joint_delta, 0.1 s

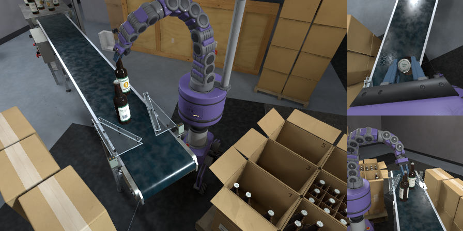R joints 25 2 16 23 -65 24 -104, 323 -438 1251, -3 -55 -83, -100 4 1, 33. Torso joints 109. Base. Camera 1191 403 1875, -64 -34 -69, -47 88 0

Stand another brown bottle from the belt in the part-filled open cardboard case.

R452494495480522523450467 B500500500
